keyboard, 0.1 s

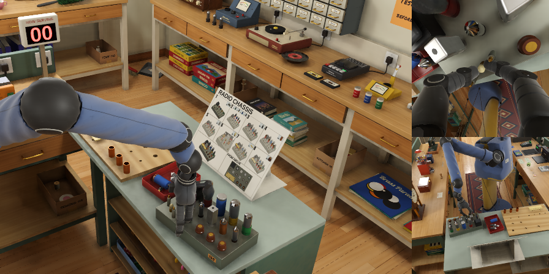R -17 1046 1179, -7 97 22, 17 23 -96, 35, tips 0 -13 174, 15 15 177, -15 72 178. Base. Camera 1127, 3 53 85, 100 -6 0

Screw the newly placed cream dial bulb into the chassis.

> a1 w1 e10 x15
